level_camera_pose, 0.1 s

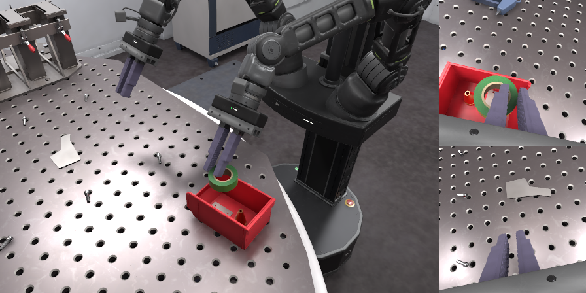R -254 506 810, -43 81 -40, -68 0 74, 14. L -12 525 537, -40 77 -50, -79 0 62, 15. Camera 1600, 0 65 76, 100 0 0
R436626452457581460432500574014 L497631384460577450421500562015

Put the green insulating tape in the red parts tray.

R437626452 L497633384460577450421500562009
